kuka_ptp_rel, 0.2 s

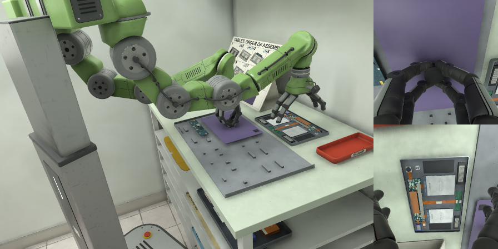R joints 25 30 40 44 115 153 -64, 579 -433 72, 0 -1 -100, -90 43 0, 126, tips 18 -94 133, 18 94 133, -18 94 134, -18 -93 134. L joints -45 27 36 47 130 137 -39, 469 -202 25, 1 -7 -100, 85 -53 4, 3, tips 21 6 144, 18 -14 143, -18 -7 146, -18 3 146. Torso joints 650. Base. Camera -306 -848 540, 58 68 -45, 72 -68 -12

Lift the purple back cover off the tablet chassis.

L: PTP_REL {A1 0.07, A2 -0.11, A3 0.19, A4 0.01, A5 -0.12, A6 0.19, A7 -0.20}
L: GRIP(8.4)
L: SET_thumb({thumb_x 0.2, thumb_y 28.9, thumb_z 10.0})
L: SET_index({index_x 0.0, index_y -25.6, index_z 10.5})
L: SET_middle({middle_x 0.0, middle_y -38.4, middle_z 17.5})
L: SET_ring({ring_x 0.0, ring_y 39.8, ring_z 17.6})
